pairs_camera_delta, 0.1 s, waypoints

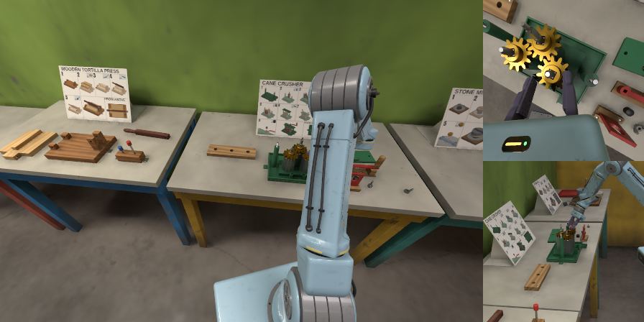R 322 -50 810, -32 14 94, 87 -35 35, 44. Base. Camera 696, 0 -71 -71

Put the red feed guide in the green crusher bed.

position x=+27 y=+1 z=-24 rotation rx=+1.6 ry=+2.6 rz=+2.9 grip=+26 | base forward=+0 left=+0 turn_left=+0.0
